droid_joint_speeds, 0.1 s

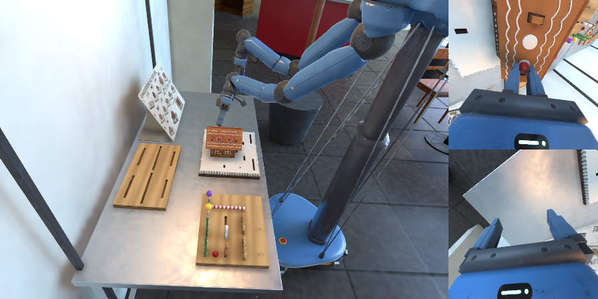R joints 4 28 88 0 -115 -4, 584 -255 239, 0 0 -100, 0 100 0, 94. L joints -29 35 49 -38 -103 40, 568 99 152, 3 67 -74, -25 72 65, 19. Torso joints 840. Base. Camera 243 1095 872, 21 -73 -65, -94 -33 7

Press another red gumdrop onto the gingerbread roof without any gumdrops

[0.00, 0.00, 0.00, 0.00, 0.00, 0.00, 0.00, 0.02, -0.04, 0.03, 0.00, 0.02, -0.01, 1.00, 0.000, 0.000, 0.000, 0.00]
